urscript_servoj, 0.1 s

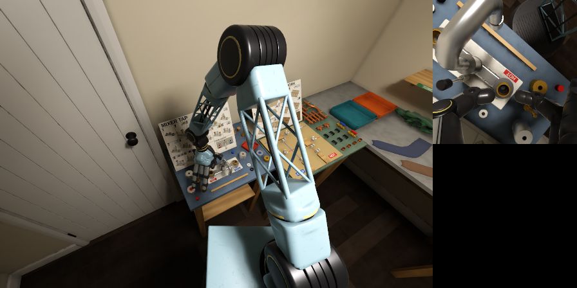R joints -20 43 14 115 -23 39 -104, 515 244 61, -17 -20 -96, -90 43 7, 32, tips 0 -29 158, 30 121 160, 0 27 160, -30 123 158. Torso joints 580. Base. Camera 17 205 906, 64 1 -77, 1 -100 0
servoj([-0.3444, 0.7590, 0.2375, 2.0086, -0.3992, 0.6854, -1.8191])
rq_move(201)
set_thumb([0.000, -0.029, 0.158])
set_index([0.030, 0.121, 0.160])
set_middle([0.000, 0.027, 0.160])
set_ring([-0.030, 0.123, 0.158])
set_torso([0.580])
set_base([0.000, 0.000, 0.0000])

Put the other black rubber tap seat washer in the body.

servoj([-0.3435, 0.7568, 0.2381, 2.0088, -0.3987, 0.6881, -1.8201])
set_index([0.030, 0.126, 0.156])
set_ring([-0.030, 0.124, 0.157])
